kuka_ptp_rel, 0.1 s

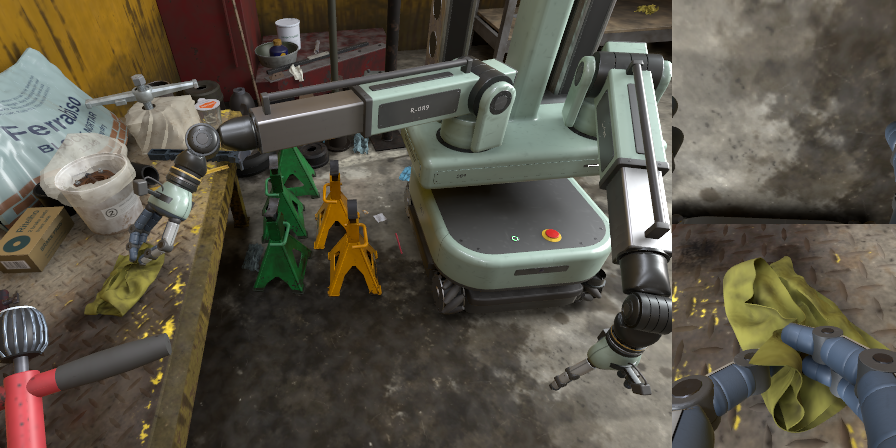R joints 74 91 200 39 -49 43, 383 -888 488, 65 -50 -57, -64 -77 -5, 1, tips 0 -5 144, 12 7 145, -12 19 146. L joints -20 72 157 0 -72 110, 566 -18 196, 0 0 -100, 0 -100 0, 126, tips 0 75 145, 12 -74 147, -12 -74 147. Torso joints 106. Camera 916 -546 1024, -73 3 -68, 8 100 -4

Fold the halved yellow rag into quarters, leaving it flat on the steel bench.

R: PTP_REL {A1 0.09, A2 0.00, A3 0.2, A4 0.06, A5 -0.06, A6 -0.10}
R: GRIP(0.0)
R: SET_middle({middle_x 0.0, middle_y 2.8, middle_z -0.4})
